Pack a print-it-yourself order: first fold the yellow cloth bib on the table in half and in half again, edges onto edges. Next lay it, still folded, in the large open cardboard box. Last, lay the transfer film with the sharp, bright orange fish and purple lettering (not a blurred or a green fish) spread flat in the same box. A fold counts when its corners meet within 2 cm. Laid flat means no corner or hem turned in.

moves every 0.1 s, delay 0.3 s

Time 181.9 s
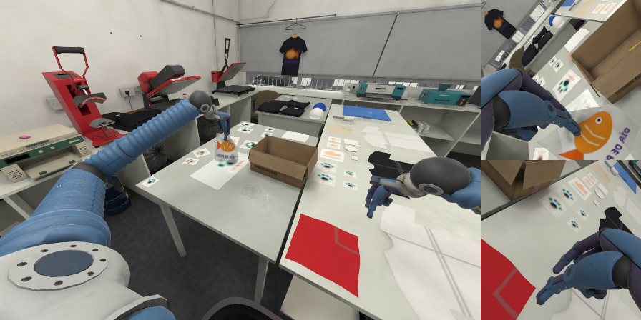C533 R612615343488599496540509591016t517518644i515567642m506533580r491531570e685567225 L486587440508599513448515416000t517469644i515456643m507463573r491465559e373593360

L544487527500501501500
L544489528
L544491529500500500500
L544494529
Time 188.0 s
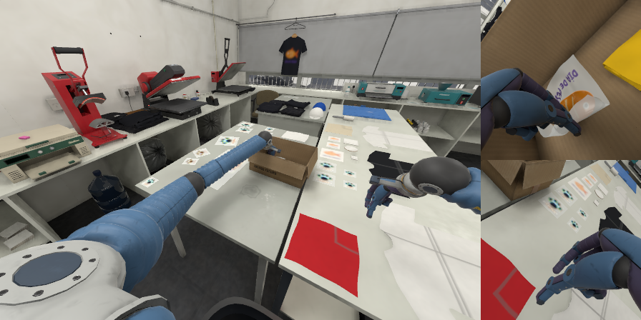C533 R611615343488599496540508591016t517518644i515567642m506533580r491531570e684567225 L550656477498600498445497416000t517469644i515456643m507463573r491465559e446618377

hold
Lm500500497
L498499498499500500500t498494500i501506497m500500498r500501501
L497499497498500501500t498501500i500495498m500501501r500502505
L496500495496500503500t498508500i499485499m500502505r500502507
L495500492495500504500t498511500i499483499m500501503r500501507
L494500490494500504500i500486501m500500503r500501507
L493500490493500505500m500500502
L493500490492500505500m500500502r500501502
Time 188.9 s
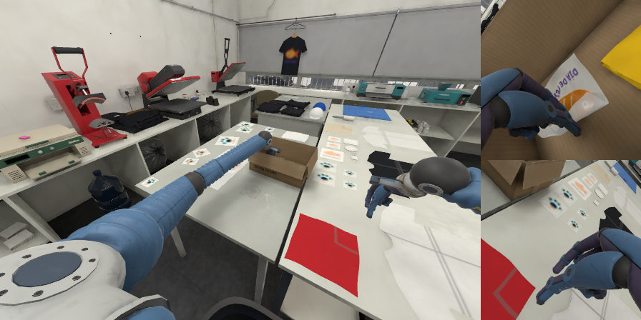C533 R611615343488599496540508591016t517518644i515567642m506533580r491531570e684567225 L548657475495600493445492417003t516473644i515446642m506464576r491467565e447617377

L494499490492500505500m500500502
L495497492494500504500
L497493495497500502500m501500502
L499485499500500500500
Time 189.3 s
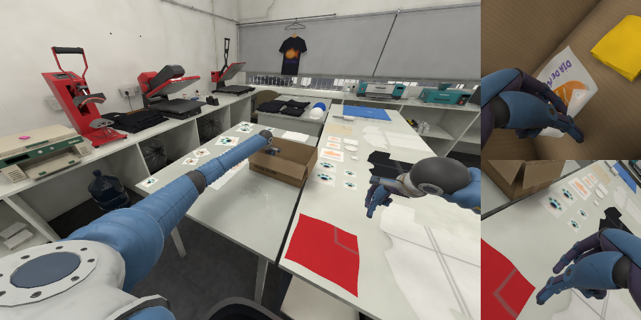C533 R611615343488599496540508591016t517518644i515567642m506533580r491531570e684567225 L545658471489598483446479418013t516479644i515437642m506465577r491468571e449616378

L501475502503500498500
L503465506506500496500m500500502
L505460509508500494500
L506464509508500495500
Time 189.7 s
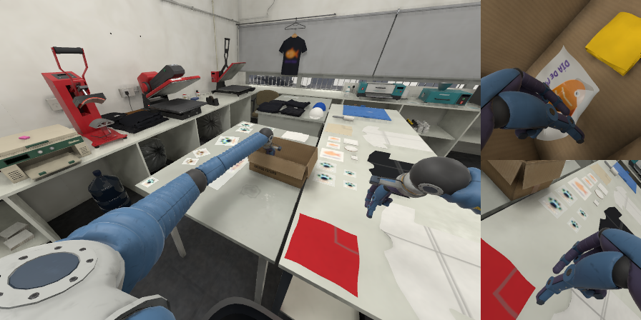C533 R611615343488599496540508591016t517518644i515567642m506533580r491531570e684567225 L545654469487597480447476419014t517479645i515437642m506465578r491469570e448614379

L504473507505500497500m500500502
L502485504502500498500e503492503
L500494501501500499500
Li500501500
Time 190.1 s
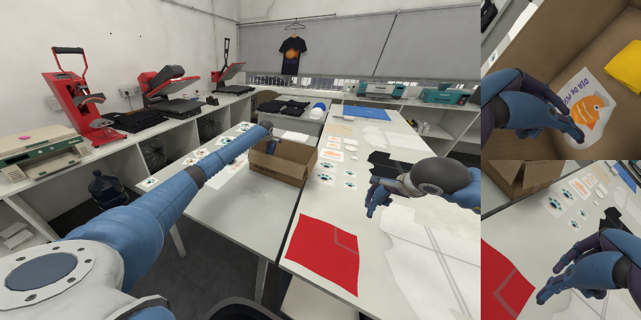C533 R611615343488599496540508591016t517518644i515567642m506533580r491531570e684567225 L548640473493599490446488417014t516480645i515437642m506466578r491469570e448610380

L499498499
hold
hold
hold
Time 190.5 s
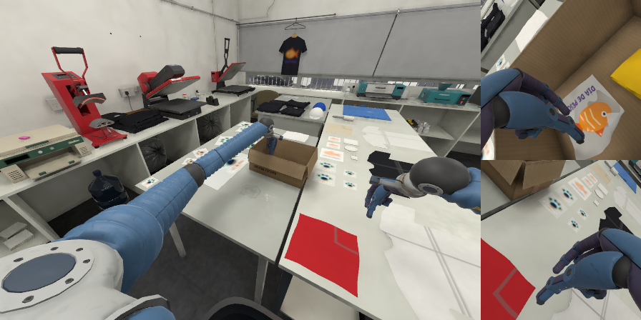C533 R611615343488599496540508591016t517518644i515567642m506533580r491531570e684567225 L548637474494599492445490417014t516480644i515437642m506466579r491469570e447609381

hold
hold
hold
hold
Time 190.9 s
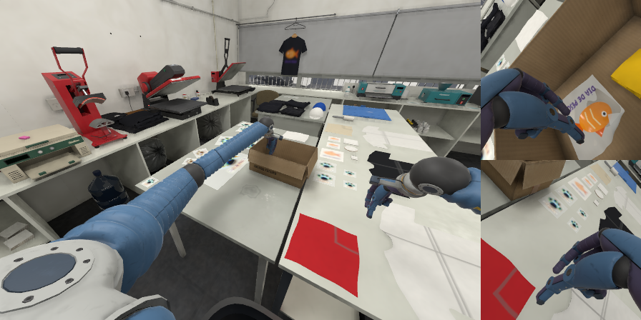C533 R611615343488599496540508591016t517518644i515567642m506533580r491531570e684567225 L548637474494599492445490417014t516480644i515437642m506466579r491469570e447609381

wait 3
L502503501500495500500
L506509504500489500500
L510516505501485500500
L512519506501482500500
L513520507501480500500
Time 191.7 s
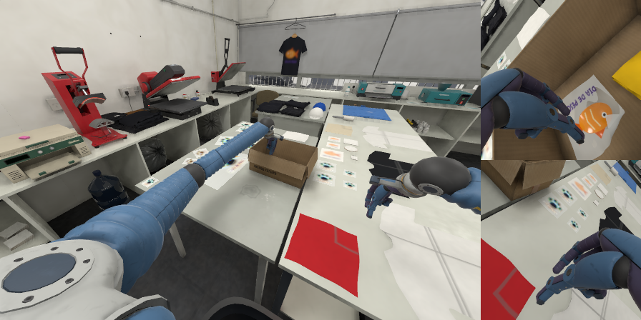C533 R611615343488599496540508591016t517518644i515567642m506533580r491531570e684567225 L549640475495599491452490413014t516480644i515437642m506466579r491469570e449610380

L512519507501480500500
L510515505502484500500
L507510503502489500500
hold
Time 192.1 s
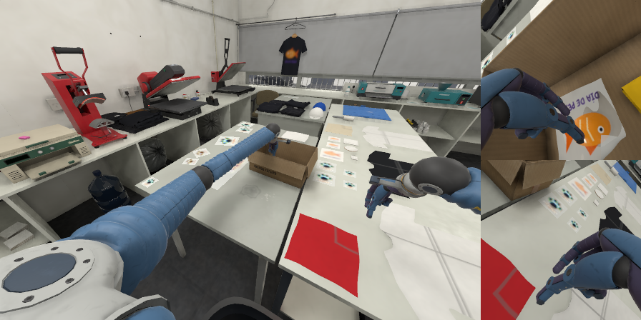C533 R611615343488599496540508591016t517518644i515567642m506533580r491531570e684567225 L555649479498600490478490403014t516480644i515437642m506466579r491469570e458612379

hold
L499498499500500500500
hold
L499500500
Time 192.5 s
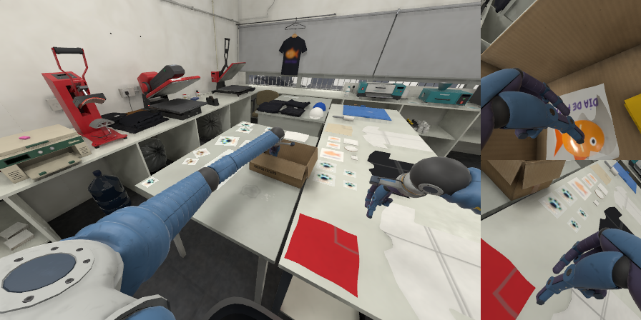C533 R611615343488599496540508591016t517518644i515567642m506533580r491531570e684567225 L557652480499600492488492401014t516480644i515437642m506466579r491469570e462612378

L499507500499500500500
L499515500
L499516500
L499513499
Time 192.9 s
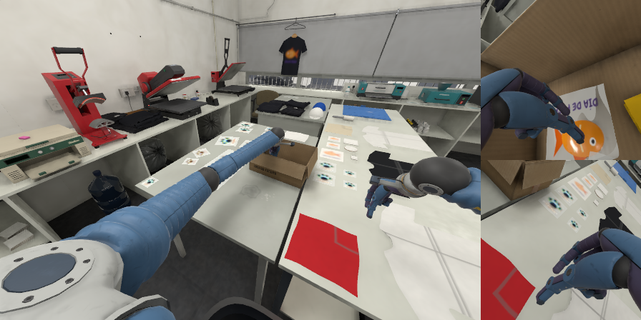C533 R611615343488599496540508591016t517518644i515567642m506533580r491531570e684567225 L557653480498600491488491401014t516480644i515437642m506466579r491469570e463613378

L499509499
L498505499
L498501500
hold
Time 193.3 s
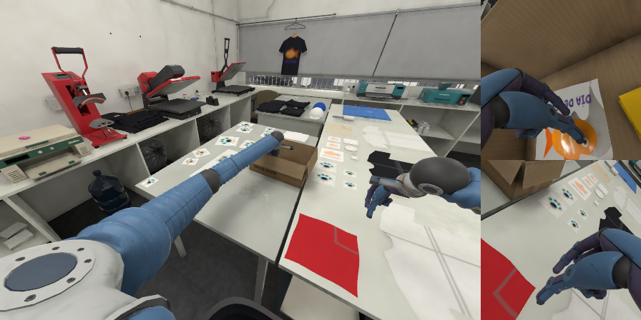C533 R611615343488599496540508591016t517518644i515567642m506533580r491531570e684567225 L557660480498600490488490401014t516480644i515437642m506466579r491469570e464615377

L499500499i500499500
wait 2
L498500497t499504500i500495501
L498500494502500500500t499508500i500490501
L498500492503500499500t499510499i500486500
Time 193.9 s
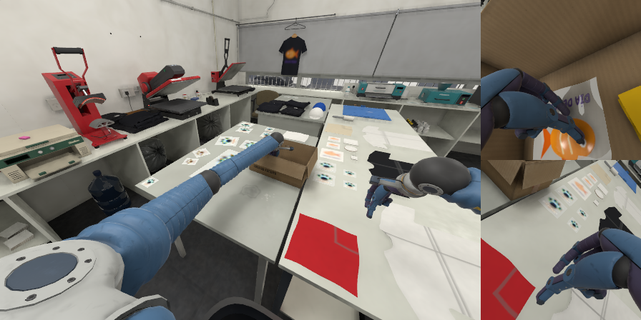C533 R611615343488599496540508591016t517518645i515567642m506533580r491531570e684567225 L557660480499600491488491401013t516480644i515438642m506466579r491469570e464615377

L498500492t499512499i500482500
L498501493501500500500t499512498i500481499
L498501494t499512498i500481499
L498501494501500500500t499512498i500481499
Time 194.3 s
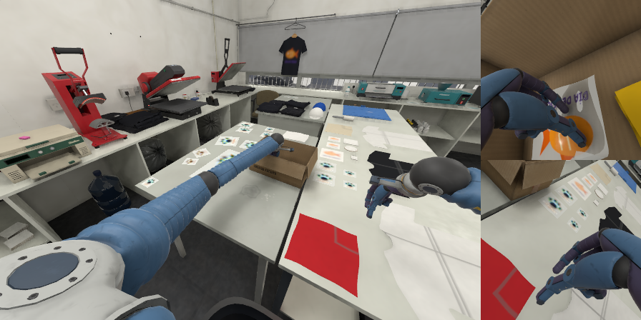C533 R611615343488599496540508591016t517518644i515567642m506533580r491531570e684567225 L557660478499600494488494401026t516487644i515428642m506466580r491469570e460618376

L498500494t499512498i500481499
L498500494501500500500t500511501i500483499e497501500
L498500494t500509500i500488499
L498499494501500500500t500504499i500495500
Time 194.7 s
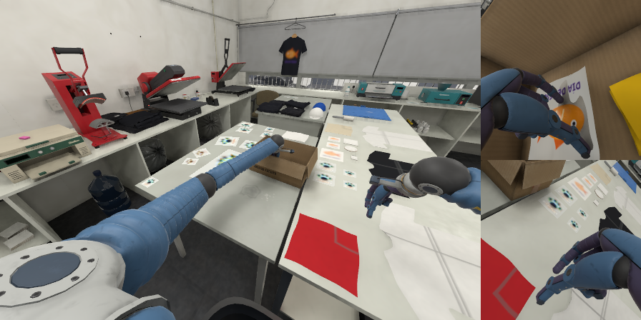C533 R611615343488599496540508591016t517518644i515567642m506533580r491531570e684567225 L557660476499600496488496401052t515502642i515406640m506466580r491469570e458620376

L498499493501500499500t500503498i500501501
L498499493t500496501i500510503
L498499494501500500500t500488503i500519503m501500497r500499497
L499499496t500479505i500528502m501500496r500500496
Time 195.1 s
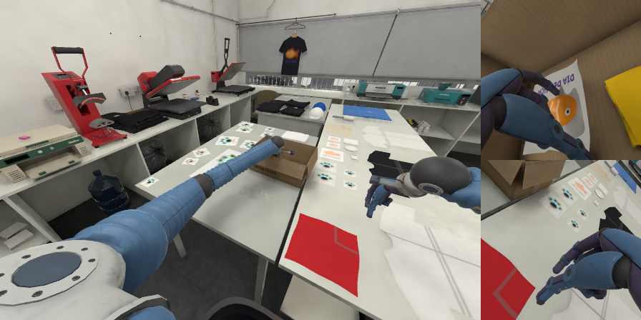C533 R611615343488599496540508591016t517518645i515567642m506533580r491531570e684566225 L556660473499600498488498401068t515511644i515391640m506466580r491469570e455620375

L499501498501500500500t501475504i501527500m500500496r500500496
Lt501481501i501515499m500500496r500499496
Lt501486499i500503499m500500496r500499496
L498500501t500497497i499491500m500500496r500499497
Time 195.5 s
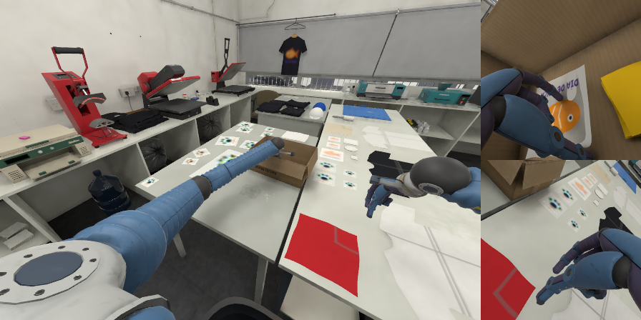C533 R611615343488599496540508591016t517518644i515567642m506533580r491531570e684567225 L556660472500600499488499401047t514502646i515415643m507466577r491468567e454621375

L498495500t500503498i499488501m500500496r500499497
L498487500500501500500t500497500i499496501m500501500r500500501
L499477501497504500500i500502500m500501504r500501504
L496469503495509501500t500506499i500501500r500501507
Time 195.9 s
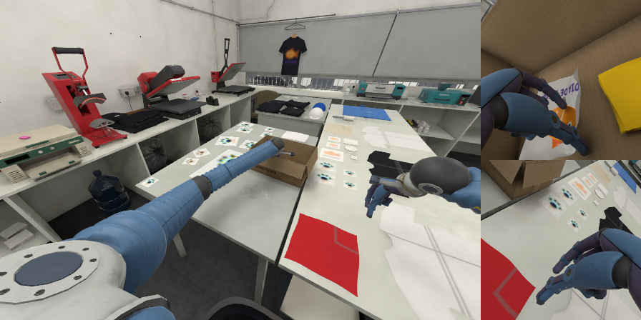C533 R611615343488599496540508591016t517518644i515567642m506533580r491531570e684567225 L556660471499600499488499401038t515494644i515419642m507465572r491467562e453621375

L491466505494513501500t500512498i500495500m500500503r500501507
L489467506496515501500t500514497i500491499m500500503
L490471505497515501500t500512501i500489500m500500505
L493480503498511500500t500505501i500492500
